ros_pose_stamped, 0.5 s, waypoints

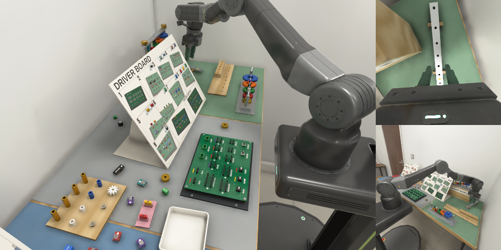R 601 -561 870, 15 -5 -99, -33 -94 0, 34. Camera 305 602 1372, 20 -76 -62, -97 -26 1
pose: {position: {x: 0.6010, y: -0.5607, z: 0.8701}, orientation: {x: 0.983, y: -0.166, z: 0.078, w: 0.014}}
gripper: {position: 0.0344}

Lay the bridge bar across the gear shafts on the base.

pose: {position: {x: 0.6121, y: -0.5648, z: 0.8204}, orientation: {x: 0.970, y: -0.168, z: 0.176, w: 0.032}}
